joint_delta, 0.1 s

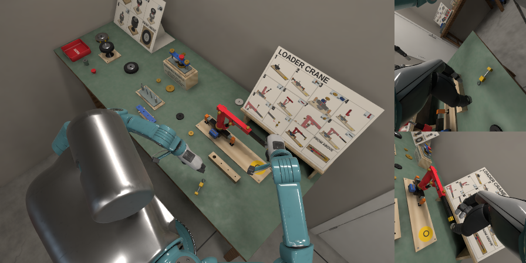R joints 65 44 -44 113 60 -73 16, 533 -157 262, 20 8 -98, 77 60 21, 24, tips 16 27 124, 24 67 126, 6 66 125. L joints 41 32 -59 133 39 -75 -2, 350 27 103, 25 2 -97, -24 97 -5, 26, tips 15 -17 125, 15 -73 125, 6 -44 74. Torso joints 350. Base. Camera 78 -275 1043, 35 39 -85, 74 -68 0

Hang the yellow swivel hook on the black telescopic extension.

R418607547528592610351499t500500500i500500500m500501500 L480425450467419464544495t500496500i500502500m500500500 B500500500
